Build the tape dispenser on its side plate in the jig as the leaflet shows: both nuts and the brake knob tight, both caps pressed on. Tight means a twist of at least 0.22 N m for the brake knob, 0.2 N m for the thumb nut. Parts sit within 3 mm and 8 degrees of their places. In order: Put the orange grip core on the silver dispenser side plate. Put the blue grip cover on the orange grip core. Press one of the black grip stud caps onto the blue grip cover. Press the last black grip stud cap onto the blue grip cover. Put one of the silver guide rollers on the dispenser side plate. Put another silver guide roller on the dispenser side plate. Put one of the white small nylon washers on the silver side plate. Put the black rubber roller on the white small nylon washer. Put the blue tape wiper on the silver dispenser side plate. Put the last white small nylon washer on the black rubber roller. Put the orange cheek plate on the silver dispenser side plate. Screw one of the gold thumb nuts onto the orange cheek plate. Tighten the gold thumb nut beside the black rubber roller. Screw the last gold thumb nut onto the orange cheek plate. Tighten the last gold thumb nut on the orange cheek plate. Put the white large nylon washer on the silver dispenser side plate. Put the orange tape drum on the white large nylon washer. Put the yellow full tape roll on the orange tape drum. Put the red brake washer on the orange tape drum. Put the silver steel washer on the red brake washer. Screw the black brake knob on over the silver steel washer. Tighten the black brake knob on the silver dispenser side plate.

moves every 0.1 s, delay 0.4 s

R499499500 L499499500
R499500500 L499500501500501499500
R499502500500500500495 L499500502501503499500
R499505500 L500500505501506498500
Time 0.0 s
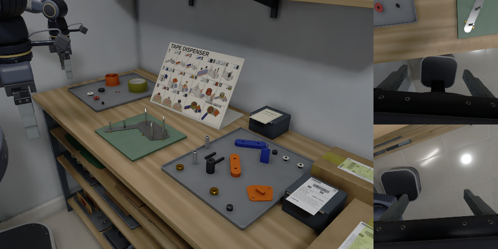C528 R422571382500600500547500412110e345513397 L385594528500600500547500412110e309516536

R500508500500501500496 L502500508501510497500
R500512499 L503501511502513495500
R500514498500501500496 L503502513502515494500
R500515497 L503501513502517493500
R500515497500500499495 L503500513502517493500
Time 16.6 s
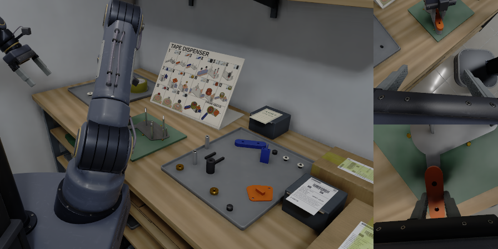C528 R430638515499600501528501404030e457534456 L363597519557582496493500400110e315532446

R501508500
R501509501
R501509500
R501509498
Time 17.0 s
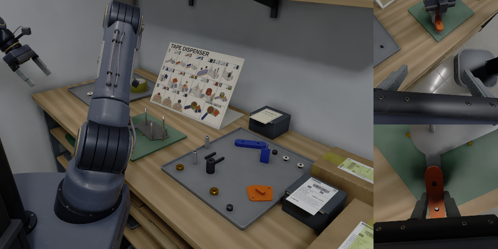C528 R430640515499600501528501404030e457535457 L363597519557582496493500400110e315532446

R501507498
R501505498
hold
R500500499
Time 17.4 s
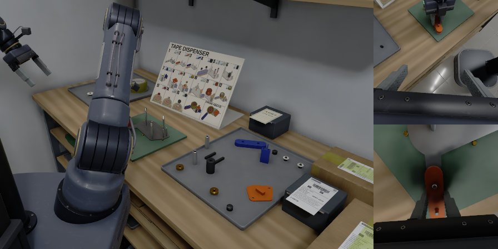C528 R430645515499600501528501404030e456537459 L363597519557582496493500400110e315532446

hold
hold
R501499499500500500518
hold
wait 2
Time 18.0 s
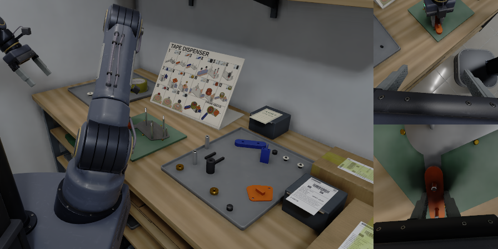C528 R430646515499600501528501404030e456537460 L363597519557582496493500400110e315532446

hold
hold
hold
hold
R500495499
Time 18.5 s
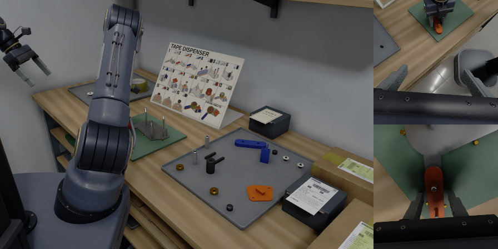C528 R430646515499600501528501404048e456537460 L363597519557582496493500400110e315532446

R500489499
R501480499
R502474499e507492491
R503467498e508489488
R506463497e508487486
R514463494 L500499499
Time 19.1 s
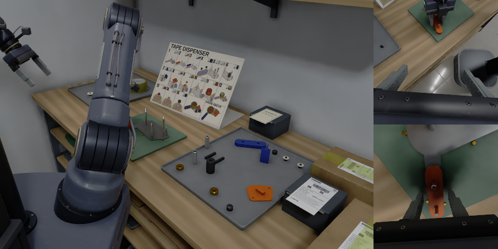C528 R430640515499600501528501404048e457535458 L363597519557582496493500400110e315532446

R523469491
R533476488499501499500
R540483487499502499500
R544490487499504500500
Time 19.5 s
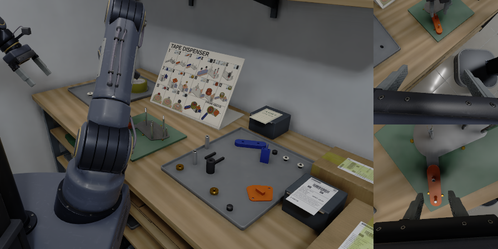C528 R434626514499600501528501404048e461529451 L363597519557582496493500400110e315532446

R548495487500505500500
R549498489500506500500
R547499492500506500500
R549500491500507500500
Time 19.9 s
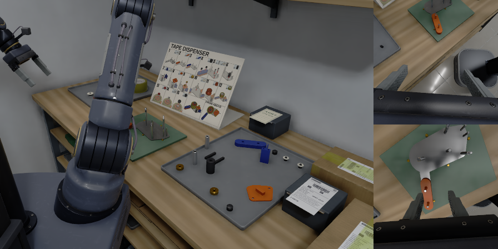C528 R448620509500600500525500403048e468524443 L363597519557582496493500400110e315532446

R547501489500506500500
R547501488500506500500
R546501489500507499500
R547501489500507499500
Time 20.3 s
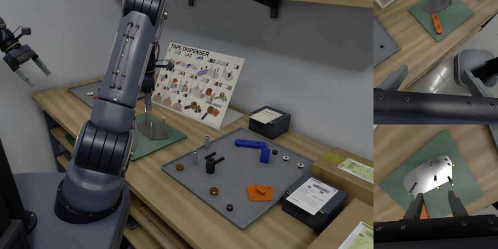C528 R471620505499600500515500401048e476523436 L363597519557582496493500400110e315532446

R547501488500507500500
R548501488500507500500
R546501489500506500500
R548500489500506500500
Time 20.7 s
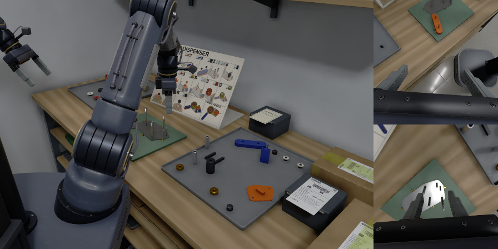C528 R487620501500600500507500400048e481523432 L363597519557582496493500400110e315532446

R549500488500507500500e516507498
R549501488500507499500
R548502489500507499500
R546502490500506500500
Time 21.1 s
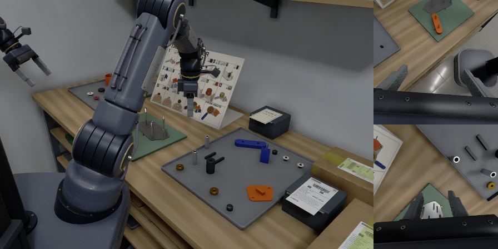C528 R510621495499600500496500400048e486524430 L363597519557582496493500400110e315532446

R546502489500506500500
R544504490500506500500
R543509491500505499500
R540517493500503499500
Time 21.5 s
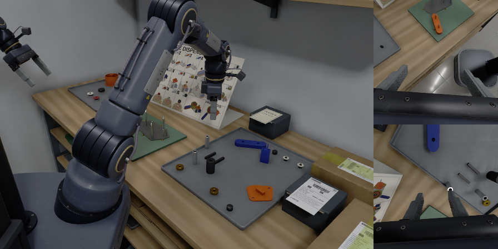C528 R530622491499600500487500401048e492528431 L364597519557582496493500400110e315532446

R537523495500502500500
R532528497
R525528499
R517526500501500499500
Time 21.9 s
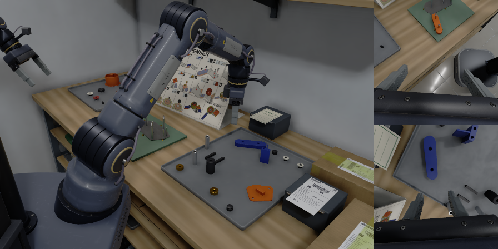C528 R548627487500600500481500402048e499534434 L364597519557582496493500400110e315532446

R509522501
R503520499
R500519498
R499517498
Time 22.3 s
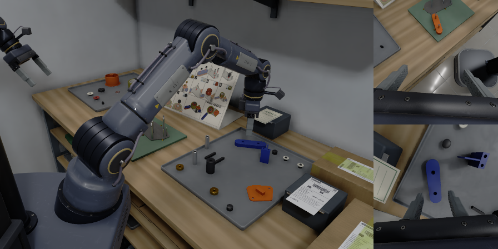C528 R557639487500600500480500402048e506545438 L364597519557582496493500400110e315532446

R500515499
R500511499
R500507499
hold
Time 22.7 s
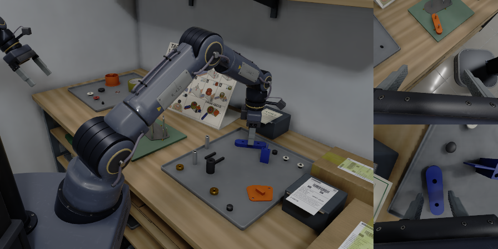C528 R558646487500600500480500402048e508549440 L364597519557582496493500400110e315532446

hold
hold
hold
hold
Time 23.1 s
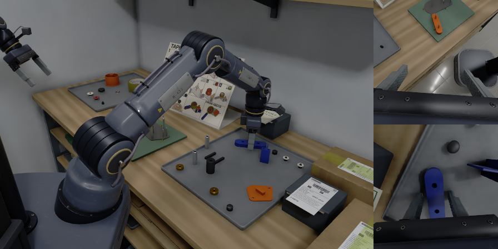C528 R558649487500600500480500402048e509550441 L364597519557582496493500400110e315532446

hold
hold
R499499499500500500472
hold
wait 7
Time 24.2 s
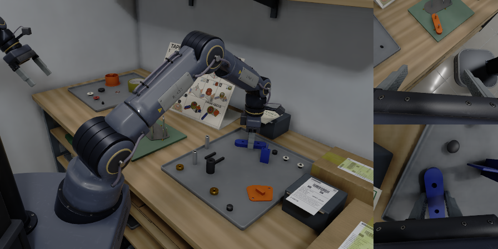C528 R558649487500600500480500402031e509550441 L364597519557582496493500400110e315532446

hold
R499495500
R499490499
R500481499
R500475499
R496470500
R490467501500499500500
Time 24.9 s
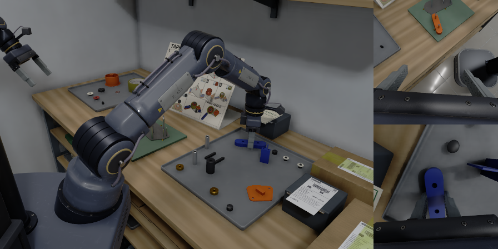C528 R558648487500600500480500402030e508549441 L364597519557582496493500400110e315532446

R482465501500498500500
R477467500500497500500
R470469500500496500500
R465473501500495500500
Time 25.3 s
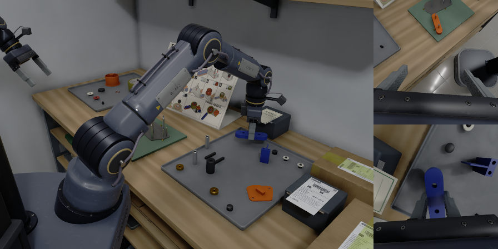C528 R556636487500600500481500402030e505543438 L364597519557582496493500400110e315532446

R461478504500494500500
R459485506499495501500
R457493508499495501500e488489494
R455498510500495500500
